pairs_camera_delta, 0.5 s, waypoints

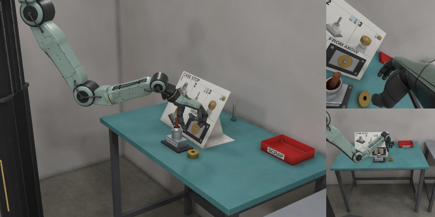R 131 73 1932, 13 92 36, 97 -19 13, 55, tips 19 19 149, 31 93 150, 8 94 150, -13 48 79. Base. Camera 907, -1 -94 -35

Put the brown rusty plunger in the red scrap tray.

position x=-50 y=-75 z=+57 rotation rx=+1.5 ry=+8.3 rz=-4.1 grip=+1 thumb thumb_x=+0 thumb_y=-1 thumb_z=+0 index index_x=+0 index_y=+0 index_z=+0 middle middle_x=+0 middle_y=+0 middle_z=+0 ring ring_x=+0 ring_y=+0 ring_z=-1 | base forward=+0 left=+0 turn_left=+0.0
